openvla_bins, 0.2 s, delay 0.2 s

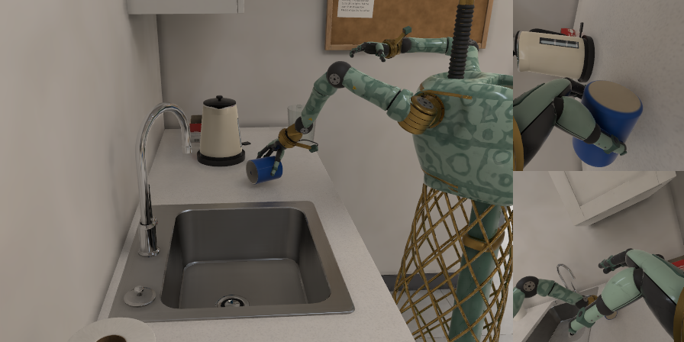R 363 -373 1618, -33 58 -74, -94 -27 21, 81, tips 13 -10 103, 18 89 104, 3 90 105. L 31 -9 1610, -43 90 10, 48 32 -81, 73, tips 13 4 105, 18 -82 106, 4 -80 105. Camera 1566, 0 -93 -37

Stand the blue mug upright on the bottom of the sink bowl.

128 128 128 128 128 128 255 128 128 128 128 128 128 128 128 128 130 131 125 128 106 119 183 128 128 128 128 128 128 128 128 128
